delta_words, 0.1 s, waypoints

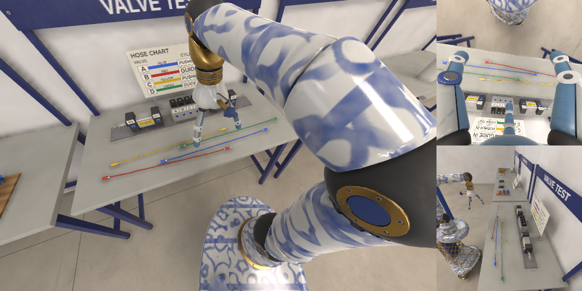R -20 321 325, 0 100 0, -100 0 0, 142, tips 0 -82 147, 71 41 147, -71 41 147. Base. Head 0 53. Camera 705, 0 79 61, 100 0 0

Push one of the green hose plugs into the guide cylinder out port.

R right 0 B550525546 E499498
